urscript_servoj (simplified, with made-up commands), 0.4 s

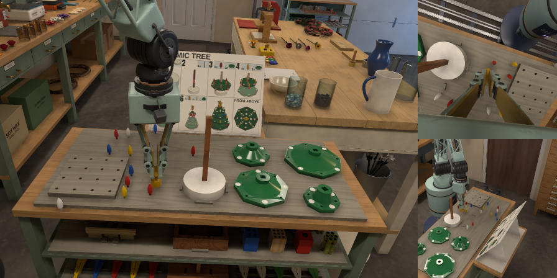R joints 35 13 133 0 34 134, 427 -279 73, 0 0 -100, -18 98 0, 6. Torso joints 5. Camera -282 -390 613, 85 -3 -52, 0 -100 6
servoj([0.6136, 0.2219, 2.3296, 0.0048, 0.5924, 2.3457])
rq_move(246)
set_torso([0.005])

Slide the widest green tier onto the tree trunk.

servoj([0.6122, 0.2227, 2.3345, 0.0036, 0.5823, 2.3487])
rq_move(255)
